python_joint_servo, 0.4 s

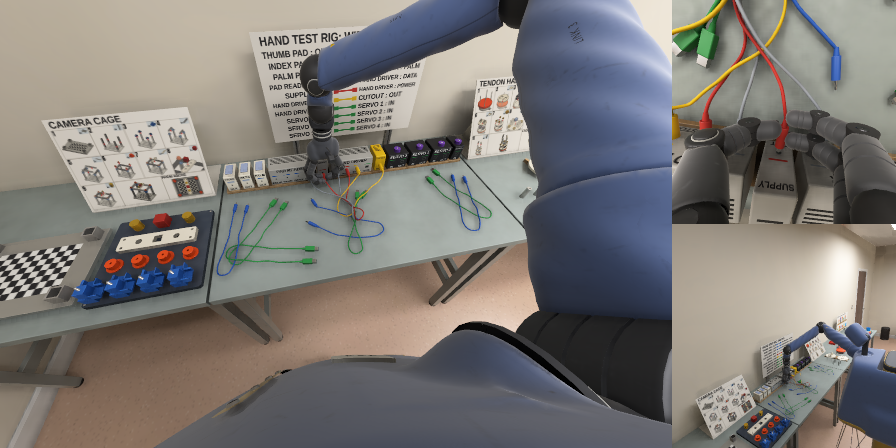R joints 111 25 -123 100 -63 14 66, 783 -112 38, -1 0 -100, -12 99 0, 4, tips 0 -15 158, 15 11 160, -15 12 161. Torso joints 603. Base. Head -12 52. Camera 130 -20 611, 60 -13 -79, -21 -98 0
arm.servo_j([1.929, 0.434, -2.145, 1.745, -1.108, 0.251, 1.150])
arm.gripper.move(0.004)
arm.move_thumb(0.000, -0.015, 0.158)
arm.move_index(0.015, 0.011, 0.160)
arm.move_middle(-0.015, 0.012, 0.161)
torso.move(0.603)
base.move(0.000, 0.000, 0.000)
head.move(-0.208, 0.907)

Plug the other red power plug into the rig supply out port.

arm.servo_j([1.928, 0.432, -2.146, 1.738, -1.109, 0.253, 1.146])
arm.gripper.move(0.000)
arm.move_thumb(0.000, -0.009, 0.156)
arm.move_index(0.015, 0.006, 0.158)
arm.move_middle(-0.015, 0.006, 0.158)
